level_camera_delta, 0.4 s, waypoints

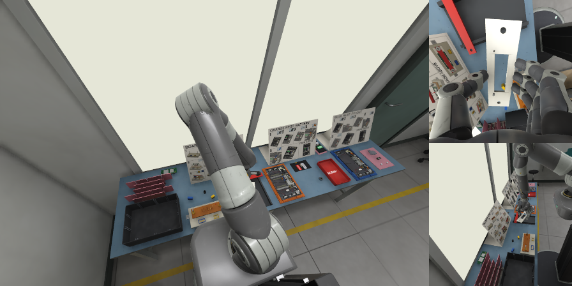R 145 886 430, 0 100 0, -9 0 -100, 50, tips 0 -37 175, 30 36 178, 0 36 178, -30 36 178. Base. Camera 1061, 0 76 65, 100 0 0

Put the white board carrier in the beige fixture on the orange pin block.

R500500500500499500485t500531489i500481495m500481495r500481495 B485498641
